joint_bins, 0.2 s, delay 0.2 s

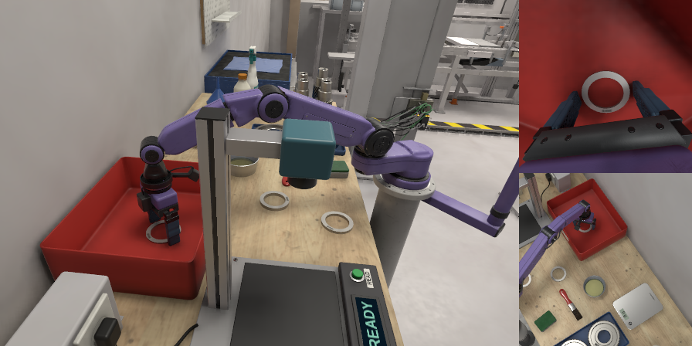R joints 25 1 64 51 0 65 -25, 600 -282 17, 0 0 -100, 0 100 0, 94. Camera 830 340 572, -55 -65 -53, -77 63 4

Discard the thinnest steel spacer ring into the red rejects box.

128 128 118 125 128 141 128 255
